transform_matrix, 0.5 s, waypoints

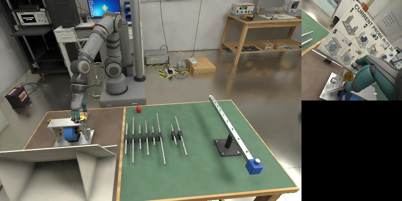R 444 -105 138, 0 0 -100, 96 -27 0, 35, tips 13 16 104, 18 63 105, 3 63 105. Base. Camera 1022 159 637, -80 5 -60, 9 100 -2
matrix: 0.267 0.964 0.001 0.444 0.964 -0.267 0.004 -0.105 0.004 0.000 -1.000 0.138; gripper: 0.035; thumb: 0.013 0.016 0.104; index: 0.018 0.063 0.105; middle: 0.003 0.063 0.105
base: 0.000 0.000 0.000

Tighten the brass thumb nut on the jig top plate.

matrix: -0.751 0.661 0.003 0.442 0.661 0.751 -0.002 -0.107 -0.003 0.000 -1.000 0.136; gripper: 0.033; thumb: 0.013 0.017 0.104; index: 0.018 0.061 0.105; middle: 0.003 0.062 0.105
